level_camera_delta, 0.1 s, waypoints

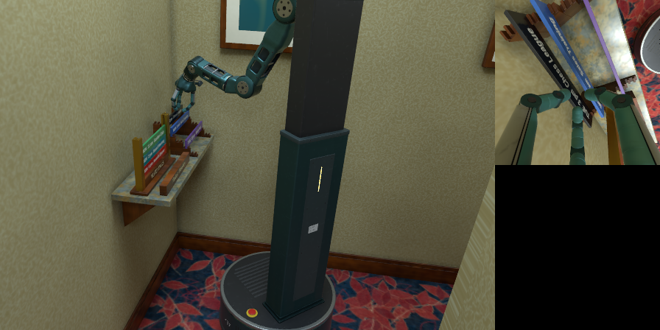R -290 556 1799, -28 96 3, 35 13 -93, 27, tips 0 -22 152, 19 11 152, -19 11 152. Base. Camera 1529, 2 42 91, 100 -5 0

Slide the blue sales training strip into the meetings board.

R505523535502501503501t500500500i499500500m500500500 B500500500
